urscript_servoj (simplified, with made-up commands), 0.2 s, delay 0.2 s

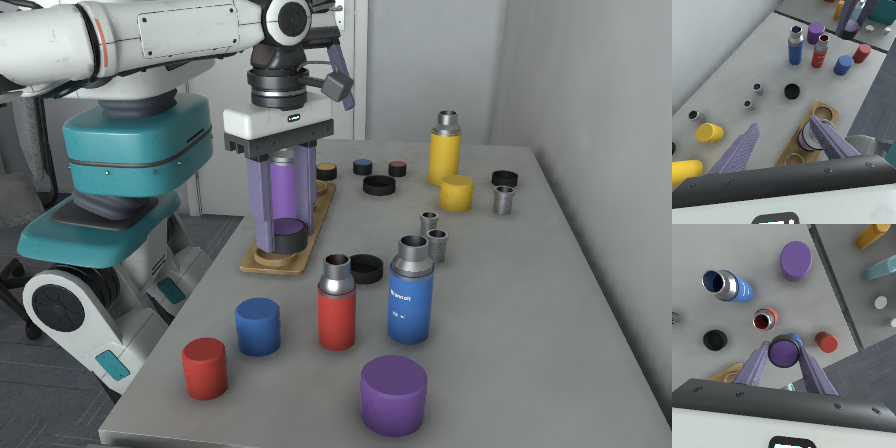R joints 116 70 -108 119 -80 92 -97, 382 -322 173, 1 -1 -100, -59 -81 0, 54. L joints 97 48 -75 139 86 -75 46, 363 56 242, 36 -42 -83, -75 -66 1, 94. Torso joints 305. Base. Camera 552 -970 501, -15 89 -43, 99 16 0
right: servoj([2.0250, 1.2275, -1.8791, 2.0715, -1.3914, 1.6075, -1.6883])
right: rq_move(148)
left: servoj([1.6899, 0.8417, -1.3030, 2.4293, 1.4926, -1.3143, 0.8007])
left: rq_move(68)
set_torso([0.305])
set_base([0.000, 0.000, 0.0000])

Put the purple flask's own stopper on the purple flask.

right: servoj([2.0522, 1.0251, -1.8073, 2.1702, -1.2711, 1.5738, -1.7846])
right: rq_move(167)
left: servoj([1.3758, 1.1809, -1.2241, 2.4072, 1.7915, -0.8938, -0.1791])
set_base([0.000, 0.000, 0.0002])
